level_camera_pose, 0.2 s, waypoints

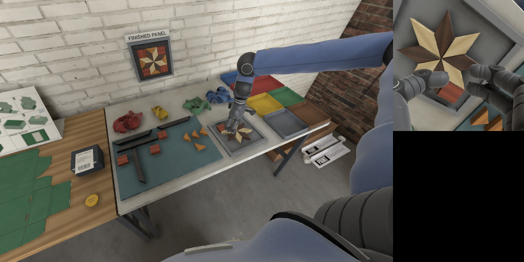R 203 664 621, 0 100 0, -54 0 -84, 26, tips 0 -25 158, 15 24 160, -15 24 160. Camera 1541, 0 74 67, 100 0 0
R551666405500600500446500416026t500500500i500500500m500500500

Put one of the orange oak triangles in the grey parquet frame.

R536666407500600500430500428021t500499500i500499500m500499500
